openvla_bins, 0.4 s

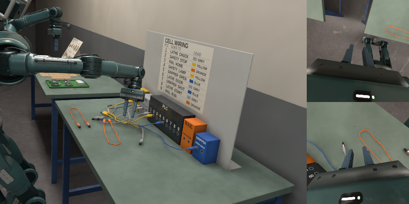R -115 57 1314, -18 96 -22, -98 -15 13, 28. L -591 -324 1699, -11 95 29, 47 31 -83, 28. Base. Camera 572, 11 -95 -29

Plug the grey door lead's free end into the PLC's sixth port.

128 128 128 128 128 128 66 128 128 128 128 128 128 65 139 122 128
